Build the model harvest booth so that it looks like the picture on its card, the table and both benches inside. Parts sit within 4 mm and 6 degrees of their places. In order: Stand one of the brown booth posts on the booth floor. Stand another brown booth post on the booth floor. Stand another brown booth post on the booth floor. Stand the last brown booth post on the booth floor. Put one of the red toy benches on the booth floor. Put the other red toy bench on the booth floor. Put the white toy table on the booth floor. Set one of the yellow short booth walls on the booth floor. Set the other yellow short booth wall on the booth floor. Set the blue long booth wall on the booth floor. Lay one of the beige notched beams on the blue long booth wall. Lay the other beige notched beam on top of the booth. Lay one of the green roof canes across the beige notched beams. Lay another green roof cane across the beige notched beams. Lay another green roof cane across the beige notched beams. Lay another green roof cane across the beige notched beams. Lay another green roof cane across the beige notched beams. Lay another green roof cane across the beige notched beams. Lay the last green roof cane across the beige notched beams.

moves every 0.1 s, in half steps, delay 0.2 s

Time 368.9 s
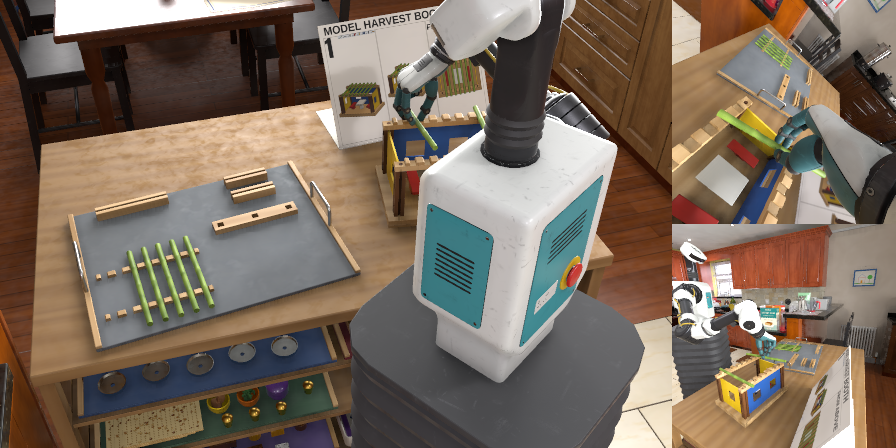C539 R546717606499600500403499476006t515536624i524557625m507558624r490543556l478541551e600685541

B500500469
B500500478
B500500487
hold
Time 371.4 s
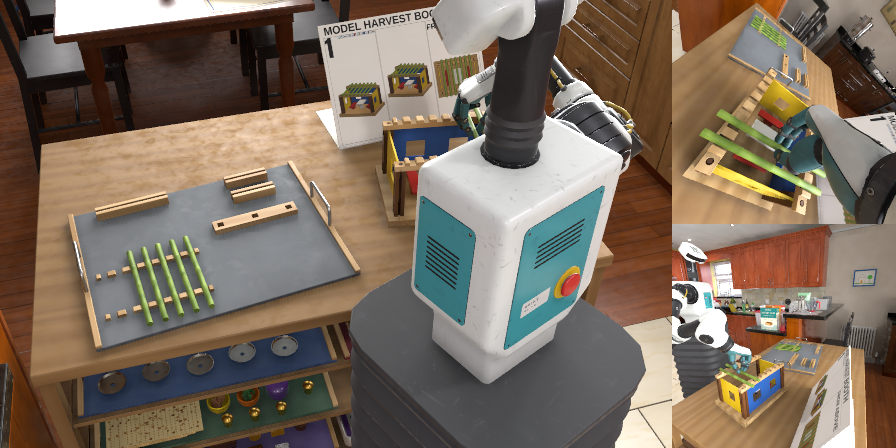C539 R571724603499600500400499491006t515536624i524557625m507558624r490543556l478541551e614687532

R498504496
hold
R500498497
hold
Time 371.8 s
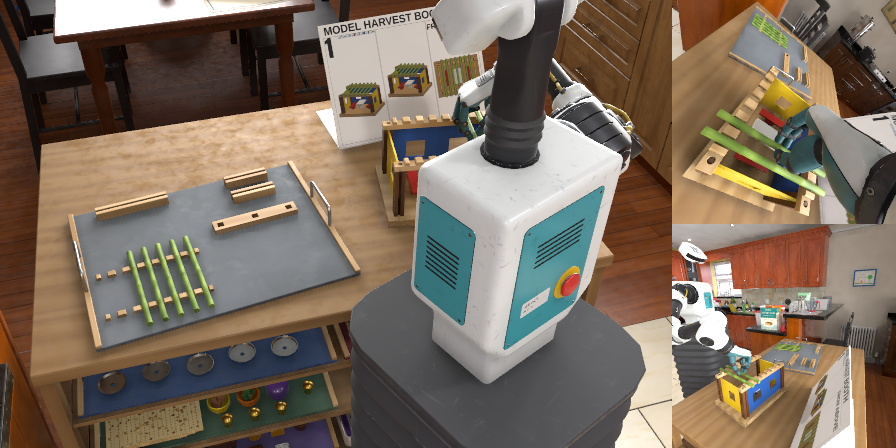C539 R571725603499600500400499491006t515536624i524557625m507557624r490543556l478541551e614687532

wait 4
R500498497
hold
hold
Rt501507498i500497499m499497499
Rt501503500i500499500m500499500
Rt500499500i500501500m500501500
Rt500497500i500503500m500503500
Rt500497500i500504500m500504500
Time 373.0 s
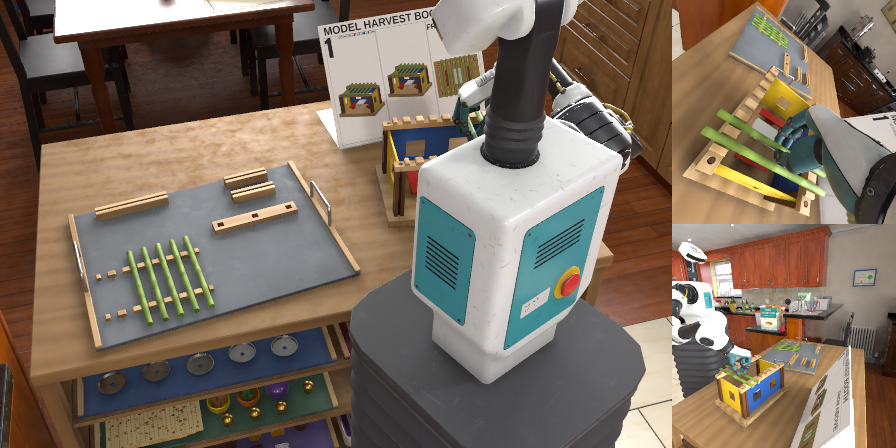C539 R571725603499600500400499491008t515535624i524558625m506558625r490543556l478541551e614687532

Ri500503500
Rt500498500i500502500r500499502l500499502
Rm500501500r500498504
Ri500501500m500501500r500497505l501498505
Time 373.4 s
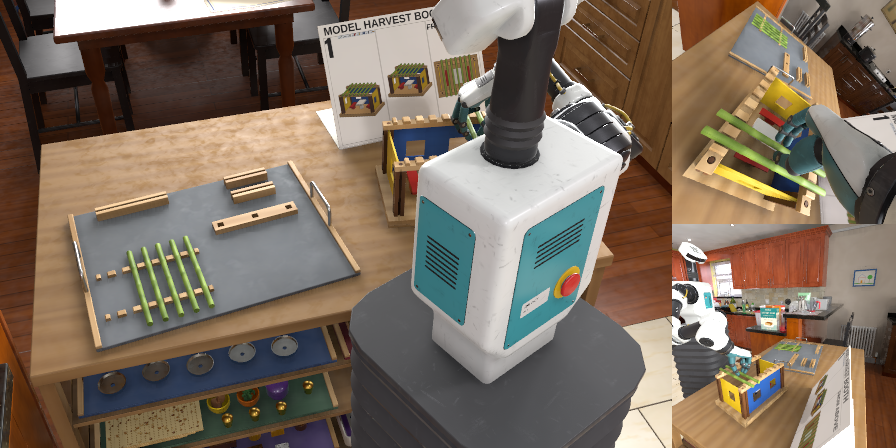C539 R571725603499600500400499491014t515532624i524562625m506562625r490543556l478541552e614687532

Rt500499500i500501500r500499506l501499503
R500492497
R500486497r500500504l500500502
R498480496
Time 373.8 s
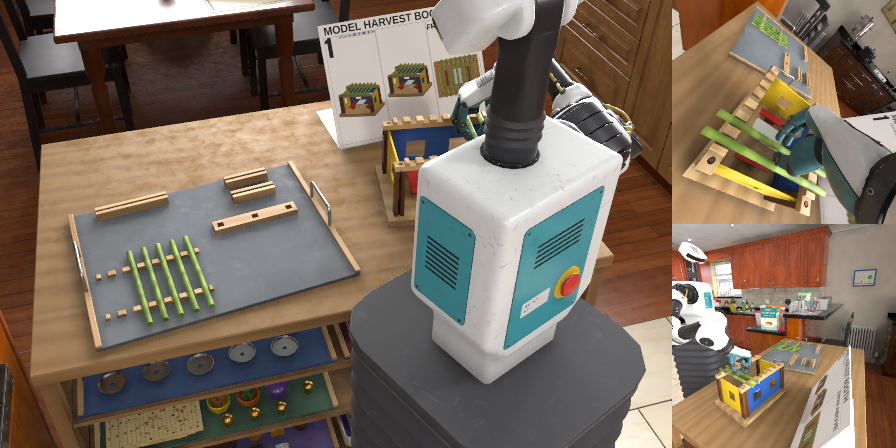C539 R571725603499600500400499491017t515531624i524563625m506563625r490541563l479540556e614687532

R498474496r500500502
R500466497r500500501l500500502
R500466497
R500468497
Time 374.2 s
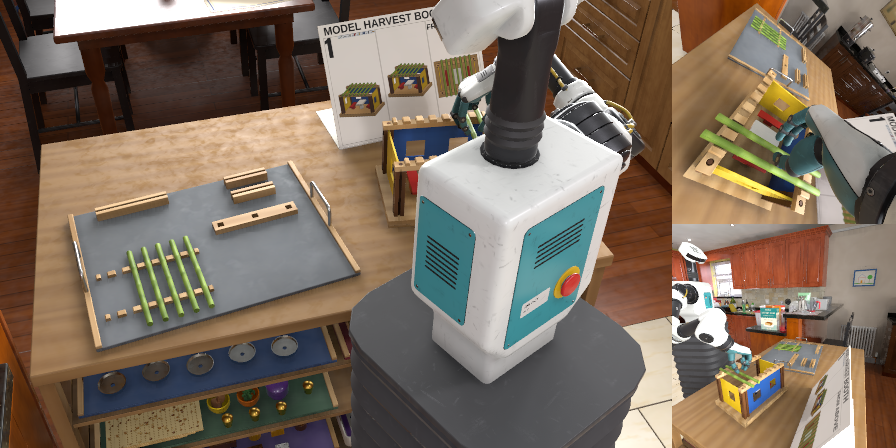C539 R571720603499600500400499491017t515531624i524563625m506563625r490540566l478539558e615685532

R500478497
hold
hold
hold
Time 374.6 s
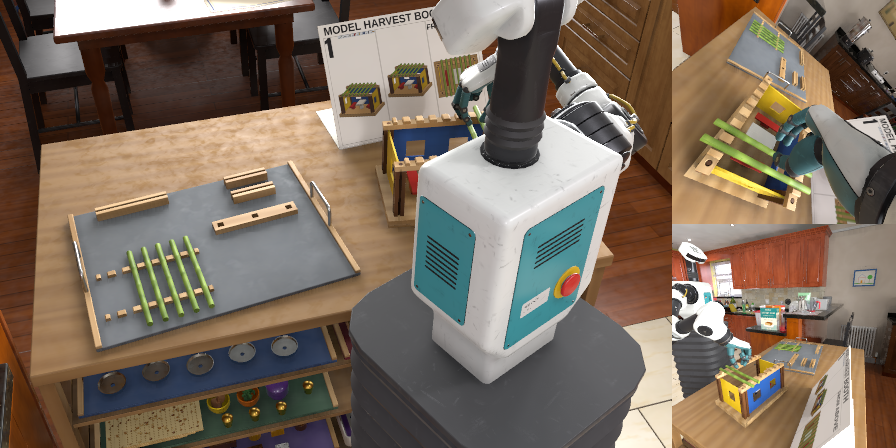C539 R571716603499600500400499491017t515531624i524563625m506563625r490540566l478539559e615684533

B500500504
B500500512
B500500523
B500500534
B500500543
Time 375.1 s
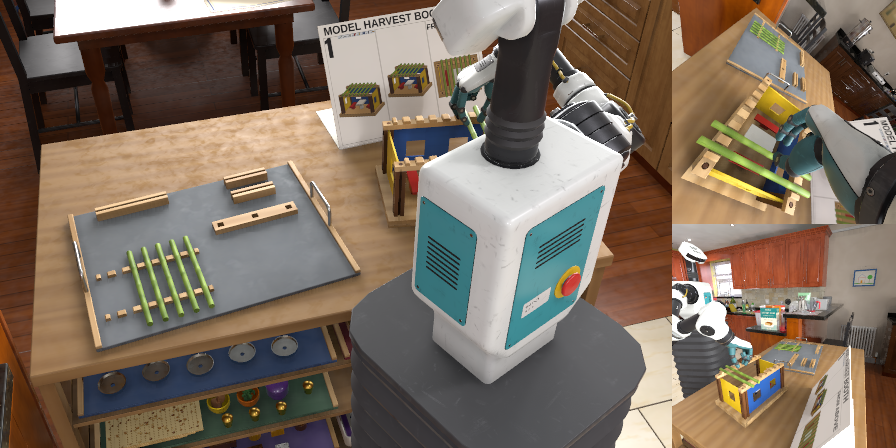C539 R567716603499600500401499489017t515531624i524563625m506563625r490540566l478539559e612684536

B500500552
B500500560
B500500566
B500500572
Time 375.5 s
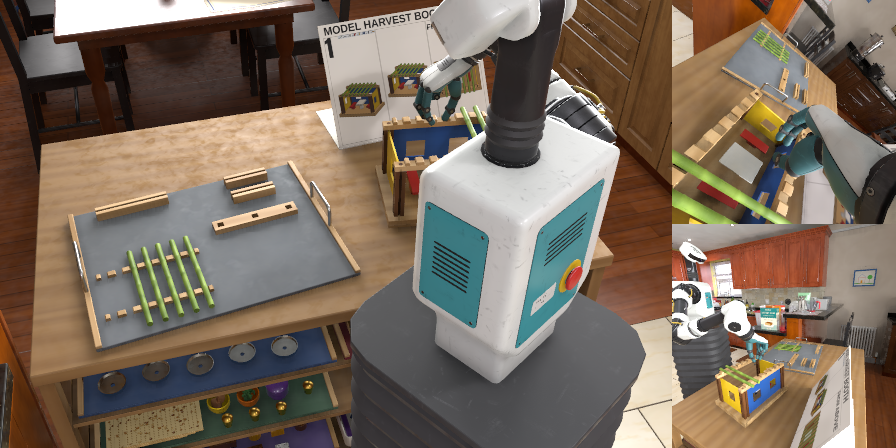C539 R543717605499600500403499475017t515531624i524563625m506563625r490540566l478539559e596684545

B500500575
B500500578
B500500578
B500500578
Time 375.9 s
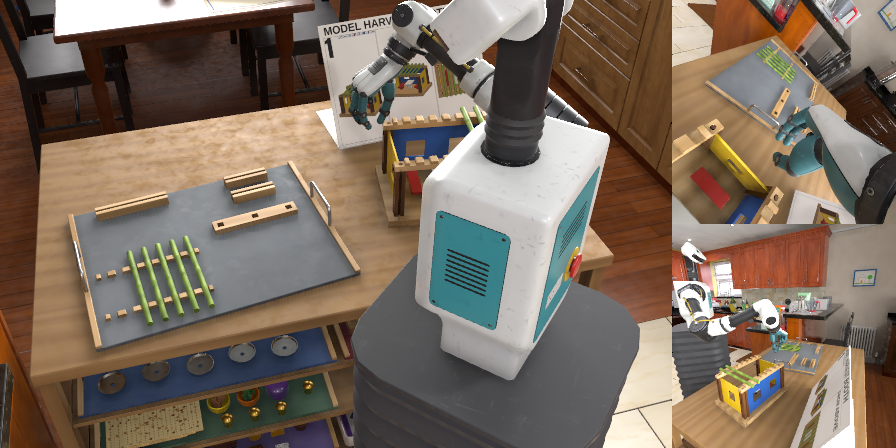C539 R506717600499600500411499454017t515531624i524563625m506563625r490540566l478539559e571684553

B500500576
B500500572
B500500567
B500500562
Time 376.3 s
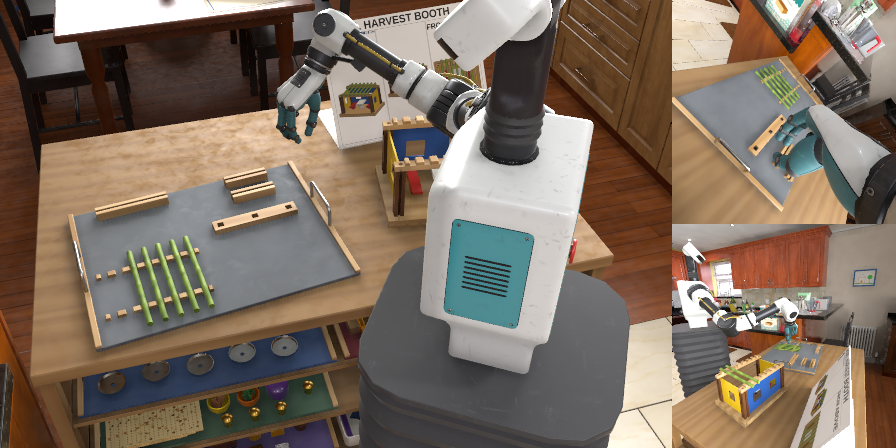C539 R470717587499600500424499435017t515531624i524563625m506563625r490540566l478539559e544684556

B500500553
B500500545
B500500536
B500500526
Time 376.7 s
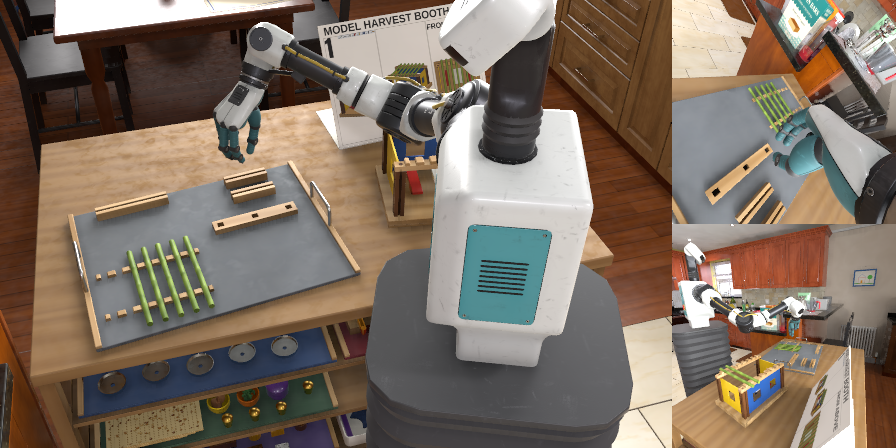C539 R445717571500600500437499422017t515531624i524563625m506563625r490540566l478539559e524684554

B500500515
hold
hold
R498500493500502500500 B500500500
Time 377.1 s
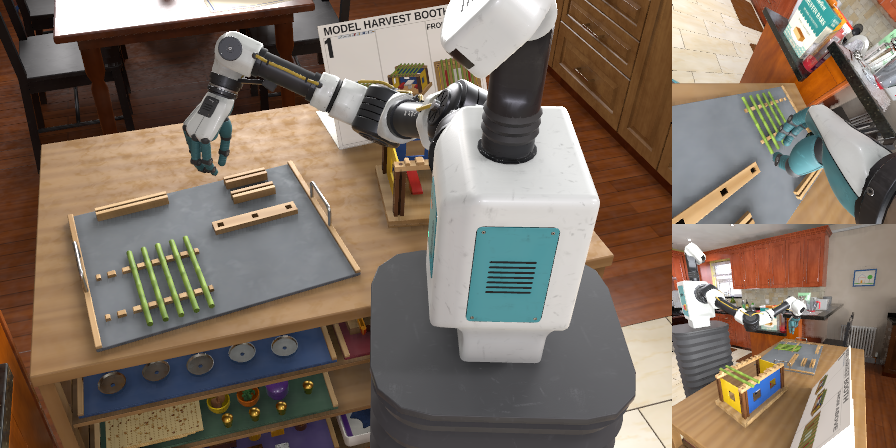C539 R436717564500600500443499418017t515531624i524563625m506563625r490540566l478539559e518684553

R491504485500504500500
R480508477500508500500
R474514469500512500500
R464520461500516500500
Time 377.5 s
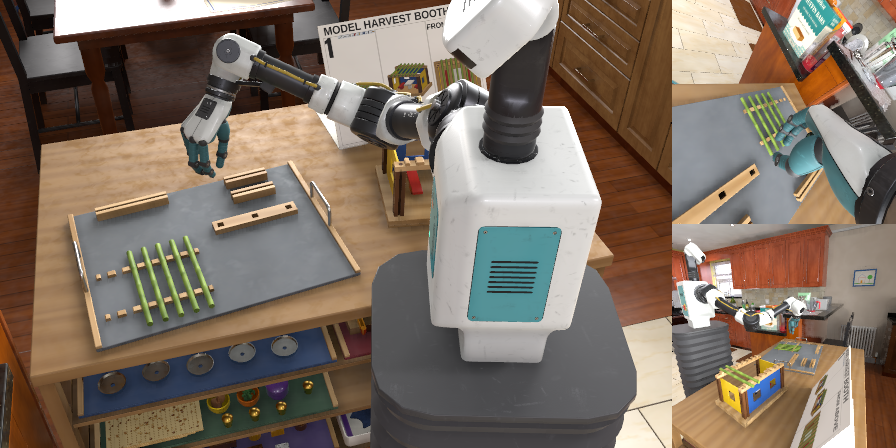C539 R435718562500600500441499419017t515531624i524563625m506563625r490540566l478539559e517686551

R458526453502520501500
R452528448502522501500
R450532447500522500500
R449532449500522500500
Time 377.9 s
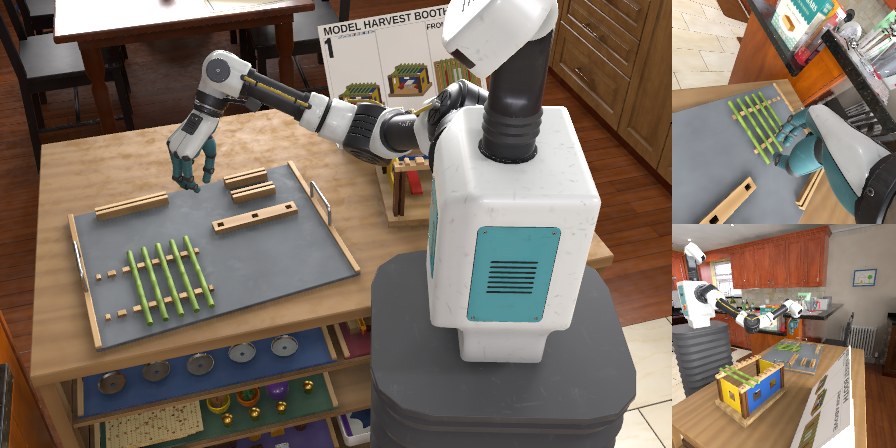C539 R426723554500600500431499427017t515531624i524563625m506563625r490540566l478539559e512693544

R449532452502522501500
R450532450502522501500
R453532447502522501500
R451532446502522501500
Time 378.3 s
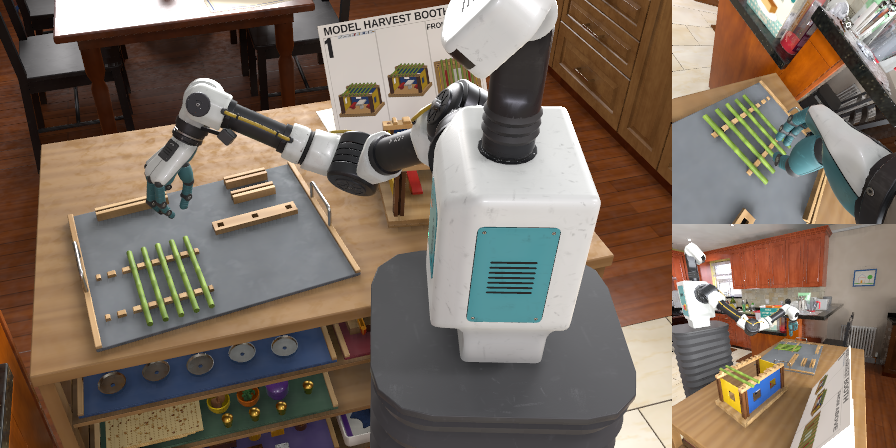C539 R415731543500600500420500440017t515531624i524563625m506563625r490540566l478539559e504700531

R451532446502522501500
R455532451500520500500
R461534459500518500500
R471536469502514501500
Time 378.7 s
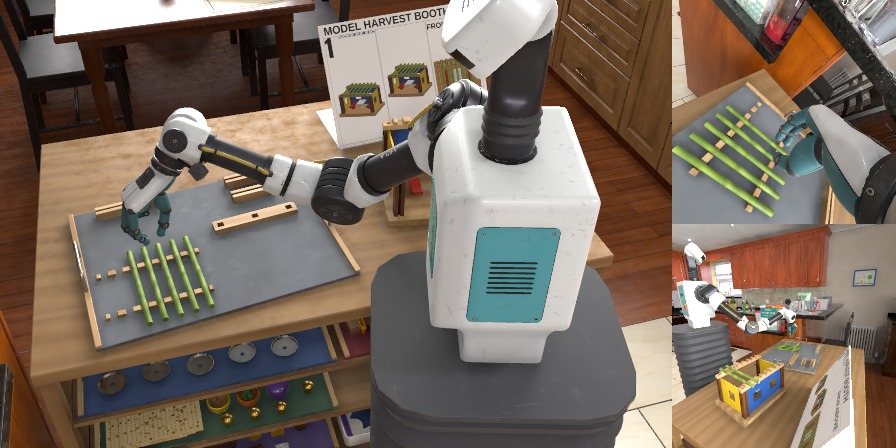C539 R403740531500600499411500455017t515531624i524563625m506563625r490540566l478539559e497704518

R479536475502510501500
R488536486502506501500
R495536491
R501530496
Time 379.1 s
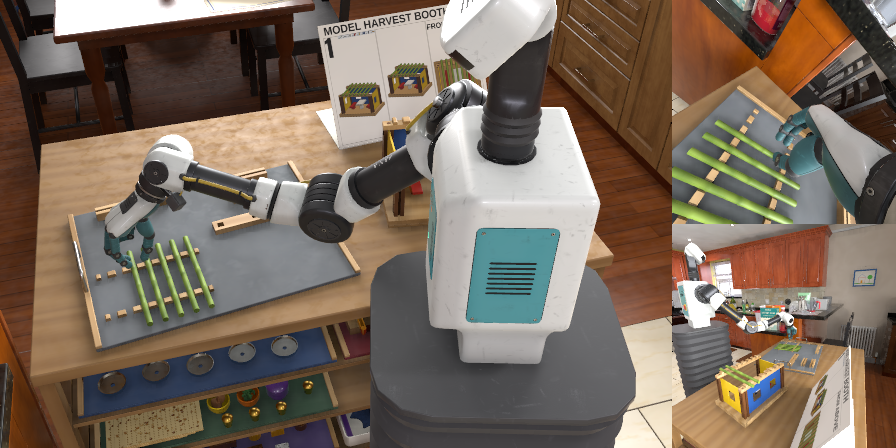C539 R397747526500600500408500462017t515531624i524563625m506563625r490540566l478539559e493705511

R502522494
R504514495
R502508497
hold
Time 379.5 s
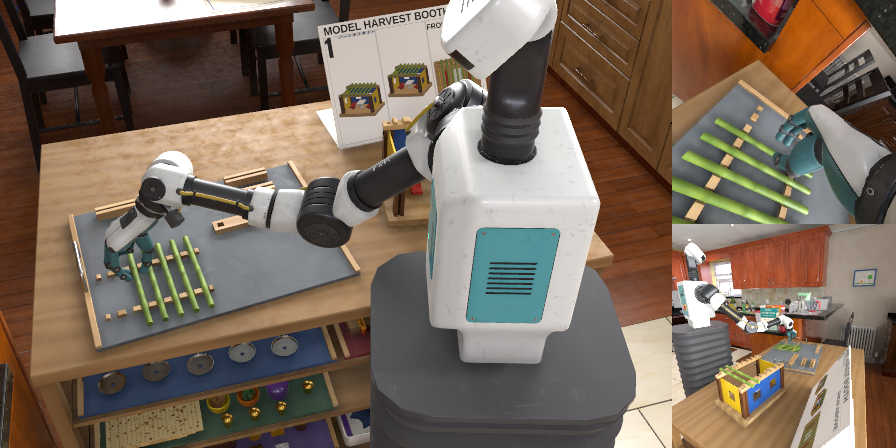C539 R397754526500600500407500462017t515531624i524563625m506563625r490540566l478539559e493705509

hold
hold
hold
R504496498500502500500
R504500498
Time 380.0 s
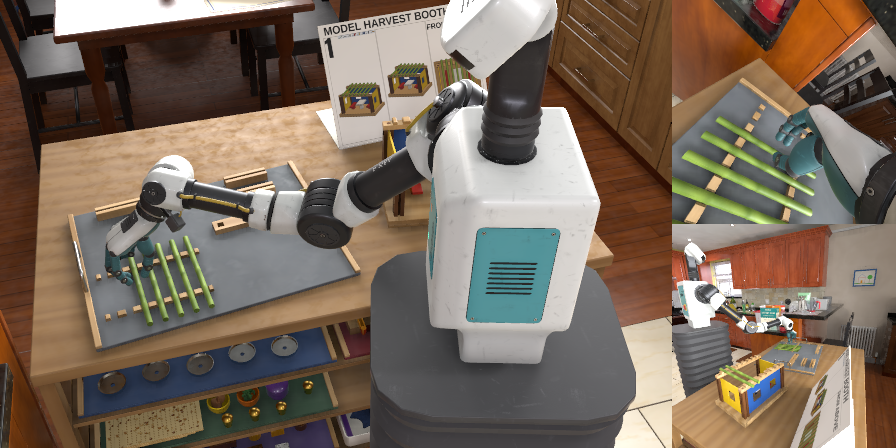C539 R397755526500600500407500462017t515531624i524563625m506563625r490540566l478539559e493705509

R501502498
R501504498
R501506498
R501508498
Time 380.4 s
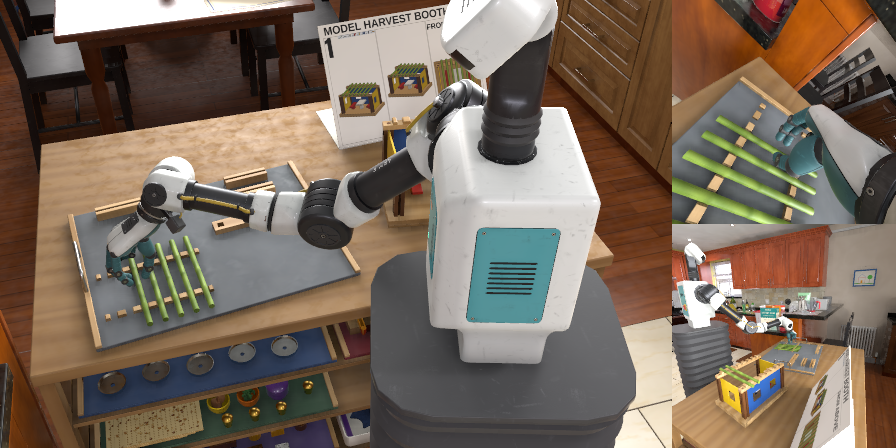C539 R397756526500600500407500463017t515531624i524563625m506563625r490540566l478539559e493705509

R501506498
R501508498
R502508497
R502506497
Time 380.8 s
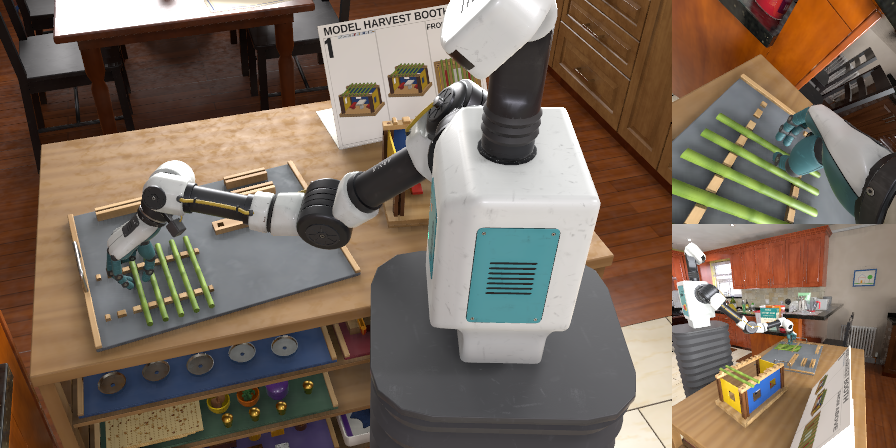C539 R397758526500600500407500463017t515531624i524563625m506563625r490540566l478539559e493705509

R501508498
R501506498
R502502497
R502500497
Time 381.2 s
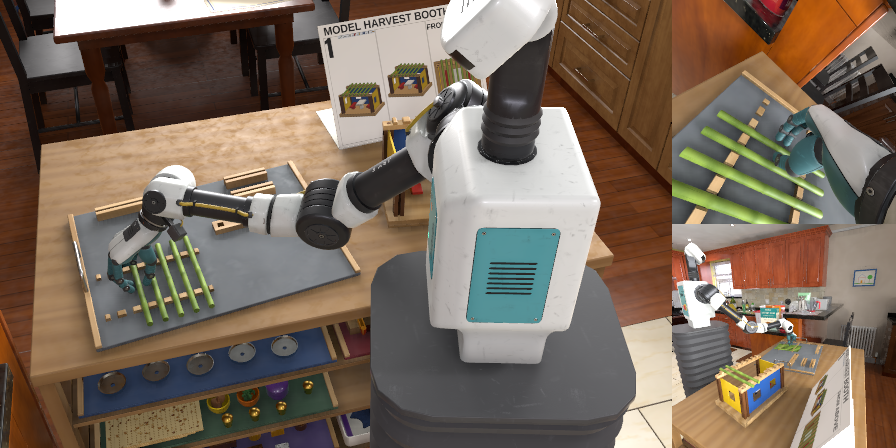C539 R397761526500600500407500463017t515531624i524563625m506563625r490540566l478539559e492705508

hold
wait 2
R504498498t500504500i500496500m500496500
hold
Rt500504500i500496500
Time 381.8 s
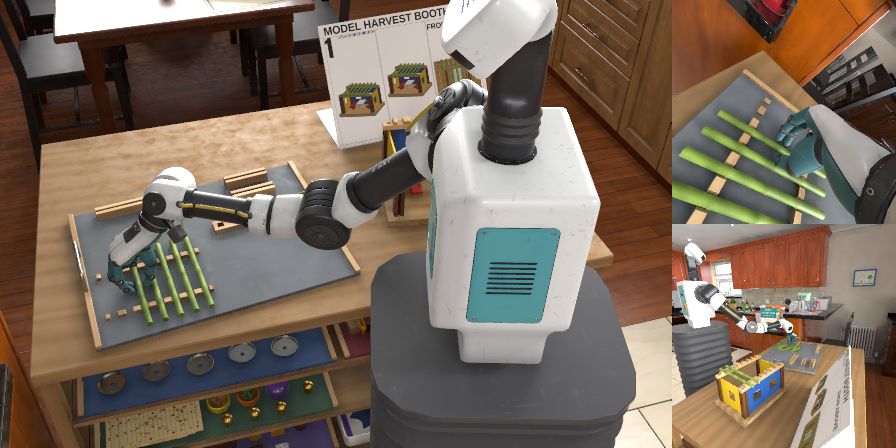C539 R397761526500600500407500463016t515531624i524562625m506562625r490540566l478539559e493705508

Rt500504500i500496500m500496500
Rt500504500i500496500
Rt500505500i500501500m500501500
R503498500t501504499i499499500m500499500
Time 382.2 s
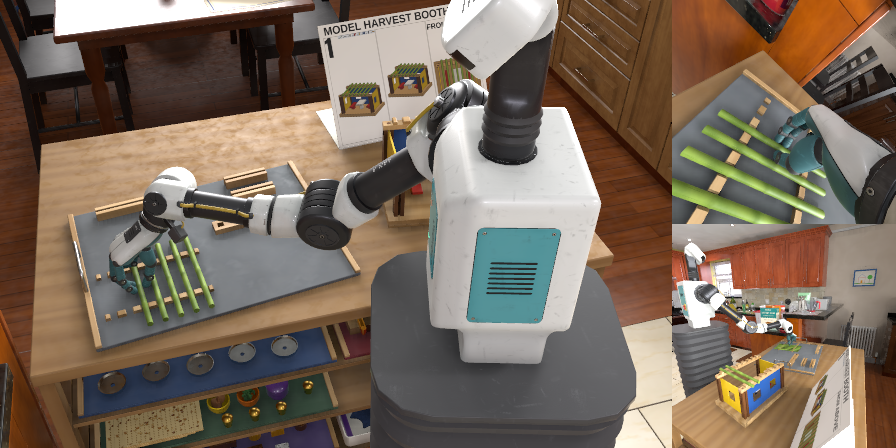C539 R397761526500600500407500463009t515534625i524558626m506558625r490540566l478539559e493705508

Rt501508497i499497499m500497499r500500498l501500499
Rt501509496i499494498m499495498r500500497l501500497
hold
Rt501509497i499494498m499494497r500500497l501500497
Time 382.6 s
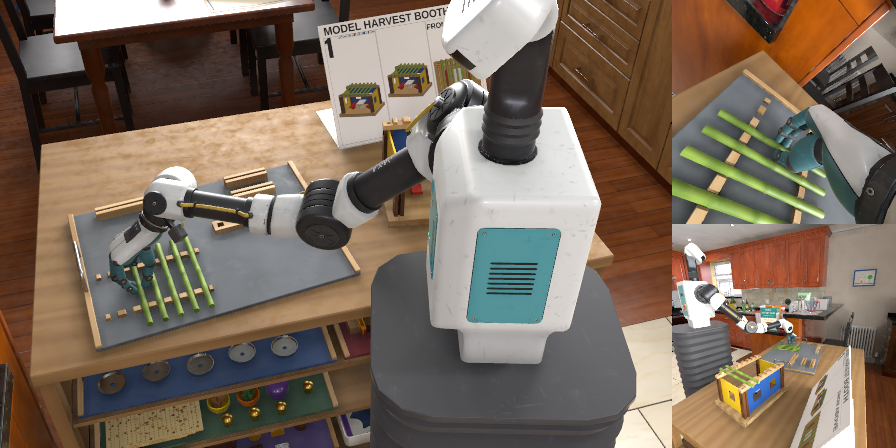C539 R397761526500600500407500463007t515536624i524558626m507558625r490540565l479539559e493705509

Rm500495498r500500497
Rl500500498
Rr500500497l500500498
hold
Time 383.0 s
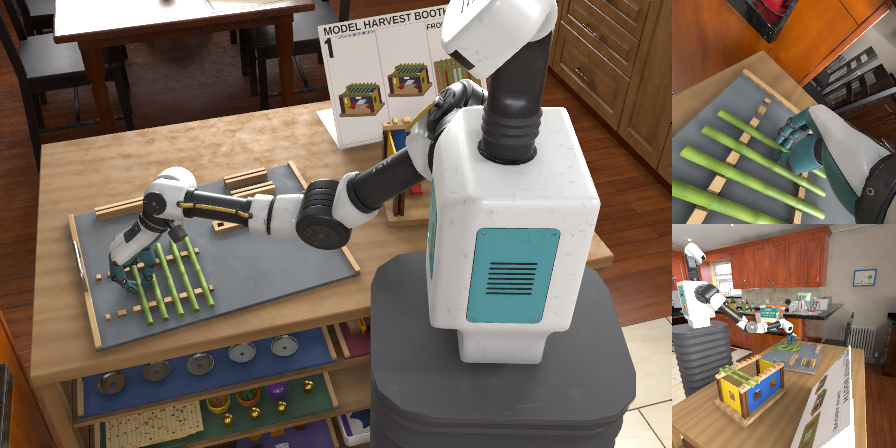C539 R397761526500600500407500463007t515536624i524557625m506558625r490540560l479540554e493705509

Rr500501497l500501498
hold
R504494498
R504490498t500510497r500501499l500501499
R504486498
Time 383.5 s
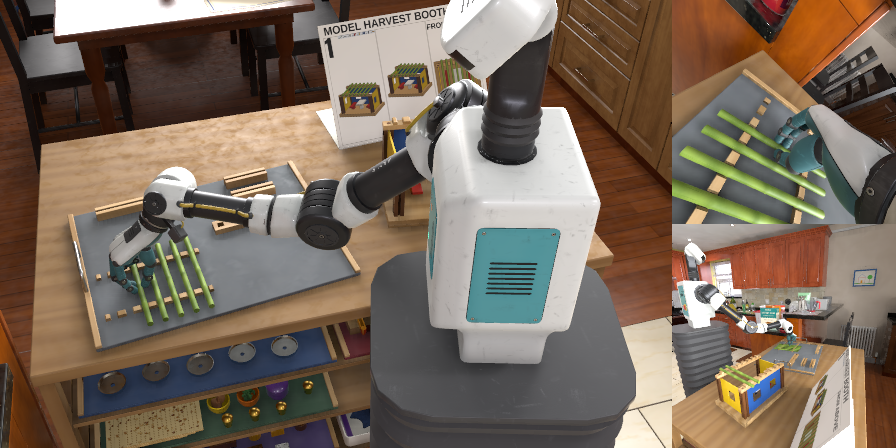C539 R397761526500600500407500463006t515536624i524558625m506558625r490541557l479541552e493705509

R503480500
R506476502t500502500i499497499m500497499r499501499
R512466507t501499501m500499500r499501500l500500501
R517456511500498500500t501500500r500500501
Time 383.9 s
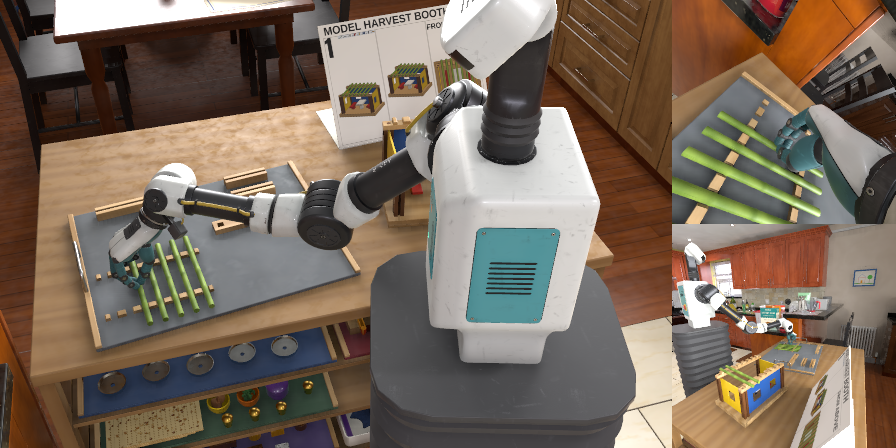C539 R398758526500600500407500463000t515543622i523554624m506554624r490542557l478541551e494706509

R501498498500500500500t501503499i500499500m500499500r500500501
Rt501504499i500498500r500501500
Rm500498499r500501499l500500499
hold
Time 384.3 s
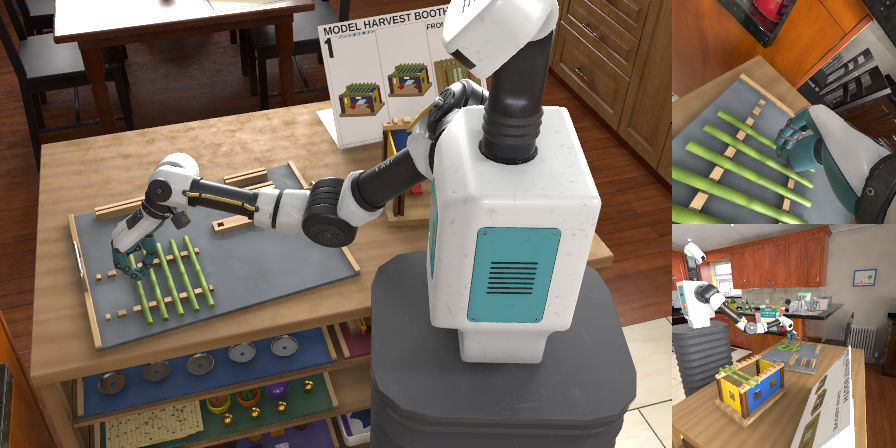C539 R398757527500600500407500463000t515543622i523553625m506554624r490542557l478541552e494706510

Rt501504499i500497499m500498499r500500499
Rt500491502i501505501m500505502r500499504l501499503
R502496497t500487502i501510501m500510502r500498509l501498508
hold
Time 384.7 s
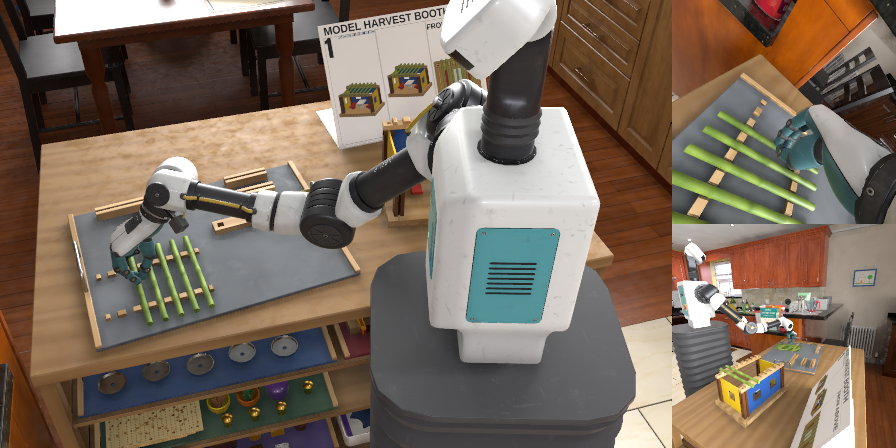C539 R398756527500600500407500463000t515543623i524554625m506554624r490542557l478541552e494706510

Ri500506500r500499505
hold
Rt500499500
hold
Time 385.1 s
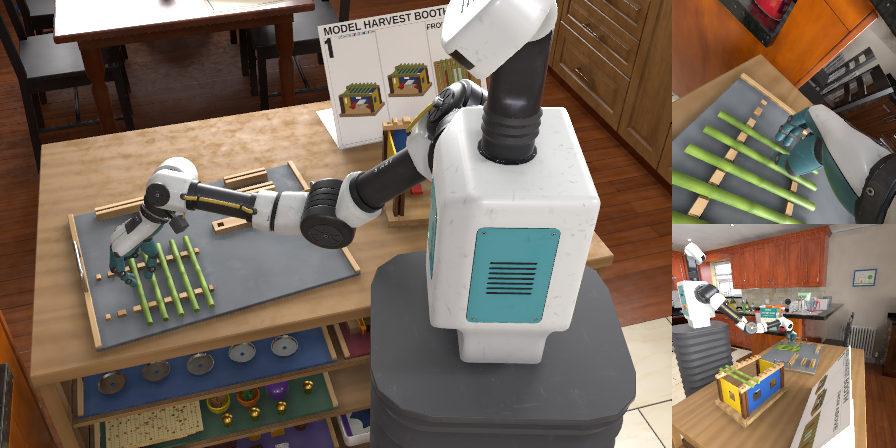C539 R398757527500600500407500463018t515531624i524563625m506563626r490540566l479539559e494706510

hold
R502498497
R501502496
R501506496
R498506496
R498506496
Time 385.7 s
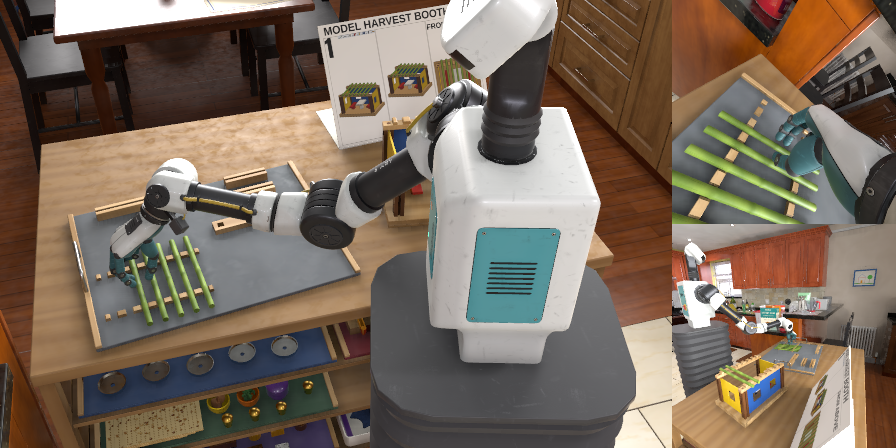C539 R398758527500600500407500463018t515531624i524564625m506563626r490540566l479539559e494706510

R501504496
R501504496
R501504496
R500504497
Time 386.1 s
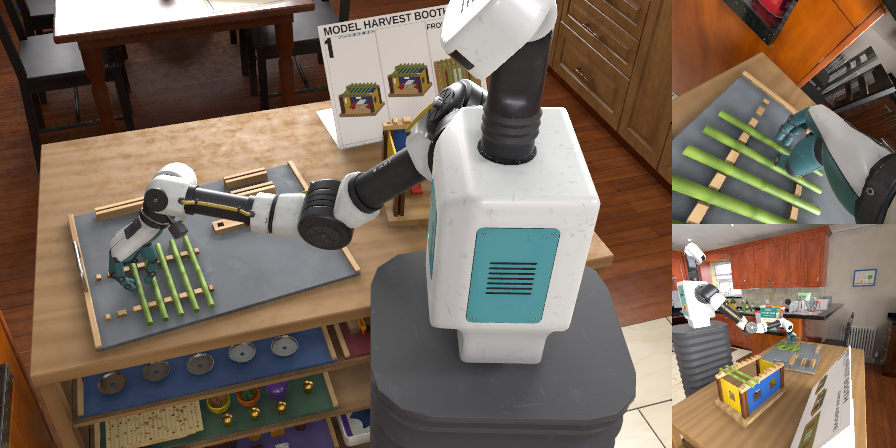C539 R398760526500600500407500463018t515531624i524564625m506563626r490540566l479539559e493706509

R500504497
R500502497
hold
hold
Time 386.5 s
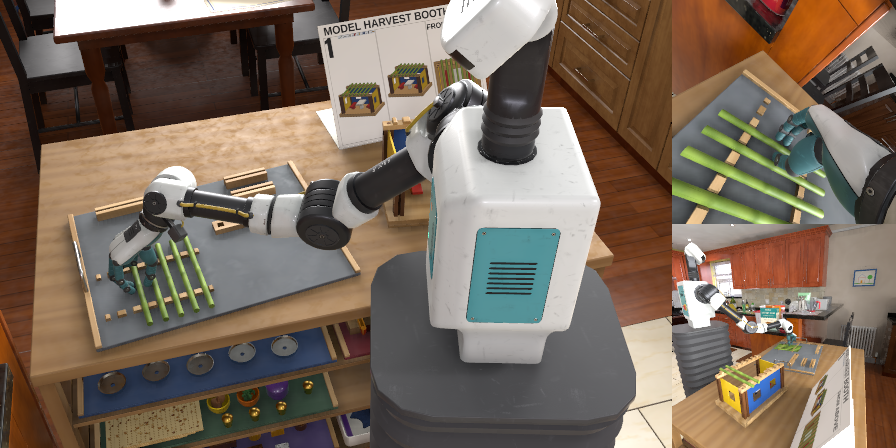C539 R397761526500600500407500463017t515531624i524564625m506563626r490540566l479539559e493705508

R504498498
R504500498t500505500i500495500m500495500
R504502498
Ri500495500m500494500
R501504498t500506500i500495500m500499500
Rt500505500i499500500
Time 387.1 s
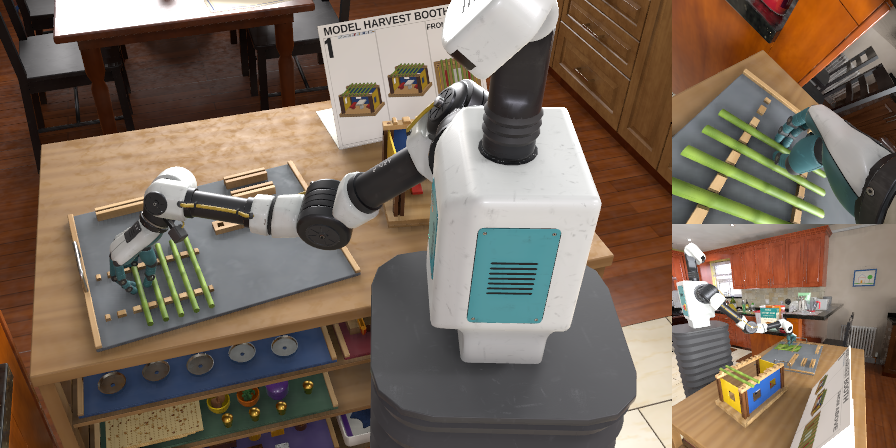C539 R397761526500600500407500463011t515534625i524559626m506559626r490540566l479539559e493705508

Rt500502499i499499499m500498499
Rt500506497i499497498m500495498r500500499l500500499
Rt500510496i499494498m500493497r500500497l500500497
hold
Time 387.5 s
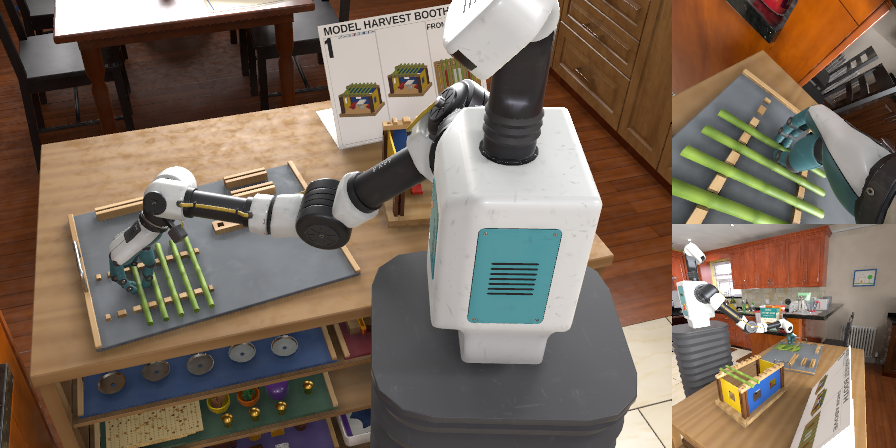C539 R397761526500600500407500463009t516535624i524558625m506558626r490540566l479539559e492705508

Rr500500497
R504502498m499495498r500500497l501501498
R504500498l501501498
Rr500500497l501501498
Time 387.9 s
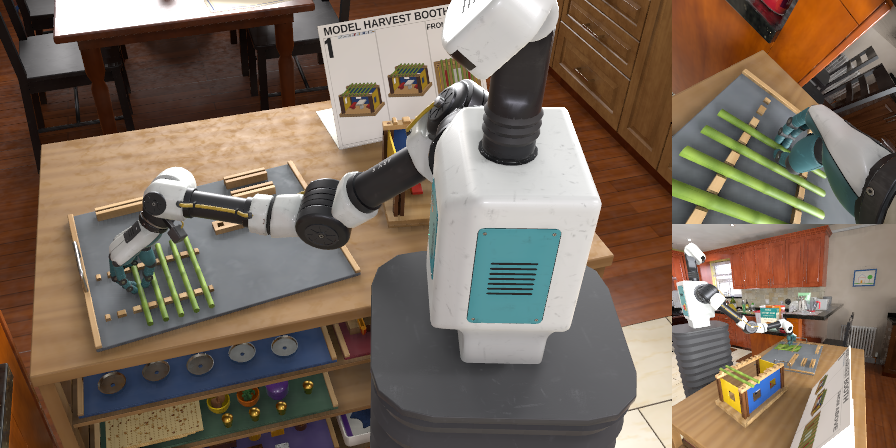C539 R397761526500600500407500463007t515535624i523557625m506557625r490540561l479540556e492705508

R504498498l500500498
Rr500501497l500500498
R503496500
R503492500r500501498l500501498
R503490500
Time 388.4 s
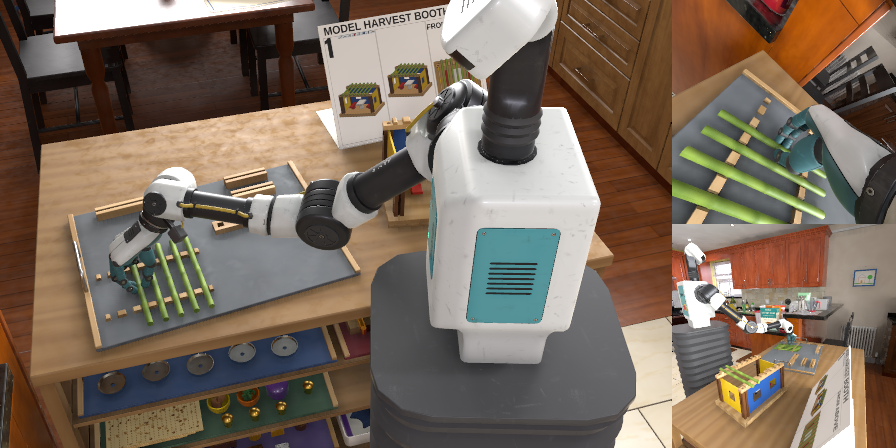C539 R397761526500600500407500463007t515536624i523557625m506558625r490541558l479540553e493705508

R503486500
R504484498r499501499l500501499
R502482497
R502484497
